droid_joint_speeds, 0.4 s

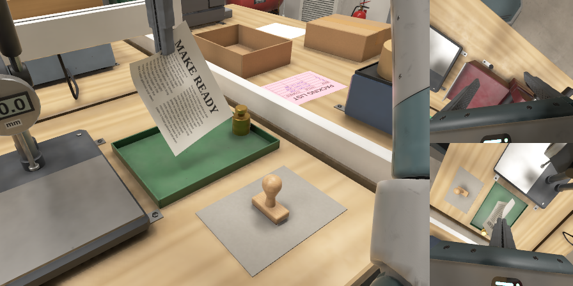R joints 7 135 -9 84 -46 94 -82, 393 -635 238, -1 0 -100, 95 -31 -1, 2. L joints 124 -19 -120 14 137 -112 34, 678 -80 245, 0 0 -100, 0 100 0, 128. Torso joints 518. Camera 213 -121 409, 16 -81 -57, -98 -17 -3

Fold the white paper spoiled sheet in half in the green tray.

[-0.13, 0.33, -0.39, -0.01, 0.40, -0.26, 1.56, 0.96, 0.00, 0.00, 0.00, -0.01, 0.00, 0.00, 0.00, 0.00, 0.000]
